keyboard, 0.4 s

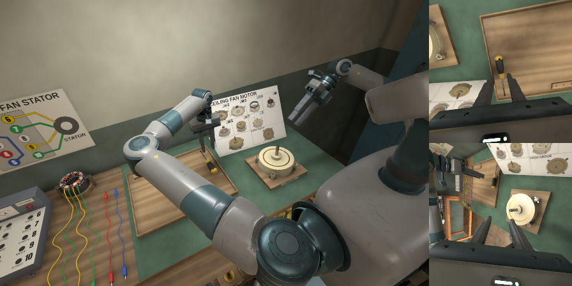R 304 509 737, -64 71 -29, 64 71 31, 52. L -82 634 739, 0 100 0, -91 0 -41, 37. Base. Camera 775, -5 63 77, 100 8 0

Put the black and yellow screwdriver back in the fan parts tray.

esc
